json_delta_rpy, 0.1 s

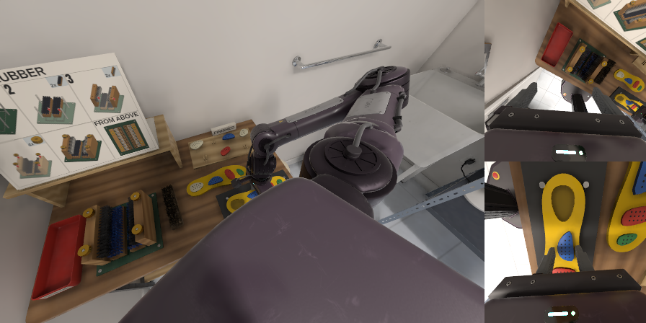R 239 -301 846, 0 0 -100, 94 -35 0, 40. L 523 232 1221, 0 0 -100, 0 -100 0, 110. Base. Head -49 54. Camera 102 -56 1447, 38 -44 -82, -75 -66 0

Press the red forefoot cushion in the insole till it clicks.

{"right": {"position": {"x": -1.6, "y": -4.1, "z": 2.9}, "grip": 0.31}}
